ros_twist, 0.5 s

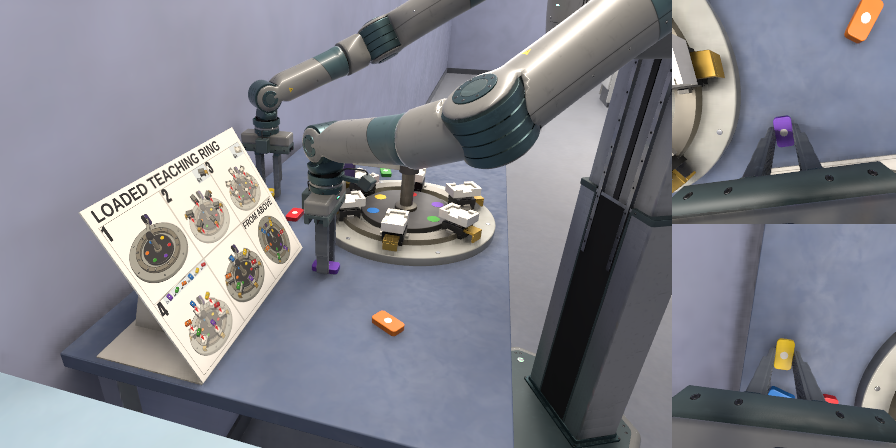R 691 -370 17, 0 1 -100, -92 39 0, 31. L 597 16 17, 0 0 -100, 44 90 0, 31. Base. Camera 730 850 546, -16 -87 -46, -98 17 1

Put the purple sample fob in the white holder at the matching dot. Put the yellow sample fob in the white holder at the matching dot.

right_twist: {linear: {x: -0.115, y: 0.004, z: 0.082}, angular: {x: 0.00, y: 0.00, z: 0.43}}
right_gripper: {position: 0.022}
left_twist: {linear: {x: -0.081, y: -0.024, z: 0.138}, angular: {x: 0.00, y: 0.00, z: 0.09}}
left_gripper: {position: 0.022}
cmd_vel: {linear: {x: 0.000, y: 0.000}, angular: {z: 0.000}}
